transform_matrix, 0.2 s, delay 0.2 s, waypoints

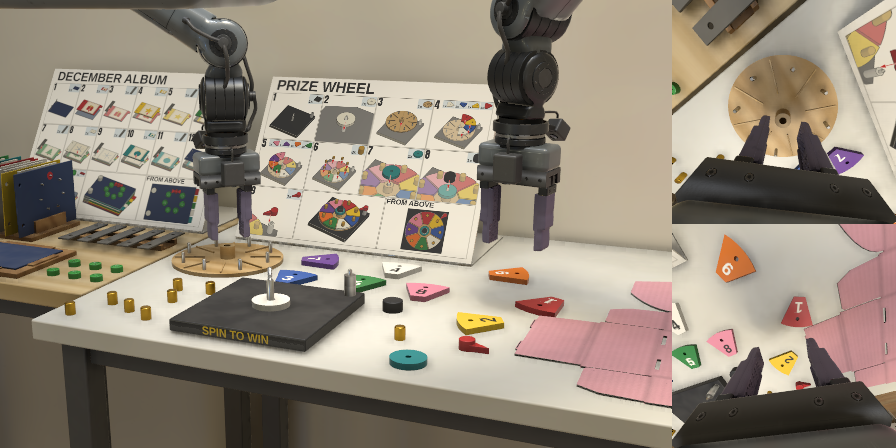R 418 -285 103, 0 0 -100, -19 -98 0, 61. L 479 181 52, 0 0 -100, 70 -71 0, 40. Base. Camera -765 -542 421, 89 39 -24, 40 -92 -1
right matrix: 0.982 -0.191 -0.005 0.418 -0.191 -0.982 0.004 -0.285 -0.005 -0.003 -1.000 0.103; gripper: 0.061
left matrix: 0.710 0.705 -0.002 0.479 0.705 -0.710 0.001 0.181 0.000 -0.002 -1.000 0.052; gripper: 0.040
base: 0.000 0.000 0.000

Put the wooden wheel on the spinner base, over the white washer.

right matrix: 1.000 0.030 -0.001 0.439 0.030 -1.000 -0.004 -0.324 -0.001 0.004 -1.000 0.111
left matrix: 0.710 0.704 -0.003 0.478 0.704 -0.710 0.002 0.181 0.000 -0.003 -1.000 0.052
base: 0.001 0.000 0.000
